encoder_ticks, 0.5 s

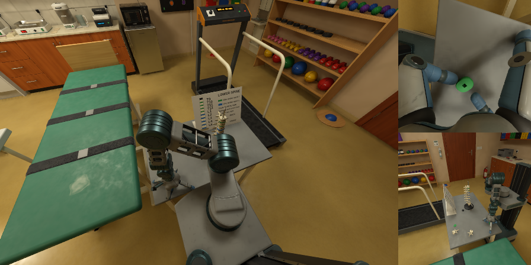R joints 16 -86 50 132 0 -1 99, 309 188 -5, 0 0 -100, 86 -50 0, 41, tips 0 -30 128, 124 0 138, 0 30 127, -125 0 138. Torso joints 589. Base. Head -22 52. Camera 10 135 855, 58 -23 -78, -37 -93 0
2236,1074,2613,3547,2048,2033,3178,41,0,-30,128,124,0,138,0,30,127,-125,0,138,589,0,0,2048,1800,2634

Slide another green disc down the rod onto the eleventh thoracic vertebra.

2233,1077,2634,3535,2047,2024,3177,41,0,-30,128,122,0,140,0,31,128,-122,0,141,589,0,0,2048,1801,2634
